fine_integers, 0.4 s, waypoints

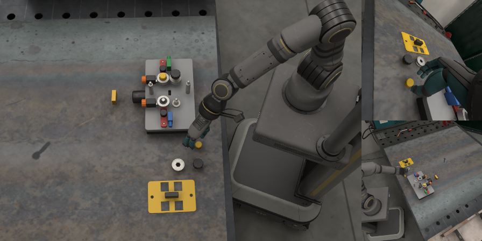R 332 294 45, 0 0 -100, 47 88 0, 30, tips 13 17 104, 20 60 105, 6 60 105. Base. Camera 216 764 1215, 14 -40 -91, -93 -36 1
33208,29352,4537,7534,30491,17,3021,1308,1738,10426,2013,6022,10542,557,6017,10546,0,0,0

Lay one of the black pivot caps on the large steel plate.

44397,25742,11058,9996,29809,-12,2998,1312,1839,10427,2012,6095,10541,554,6053,10544,10,-1,0
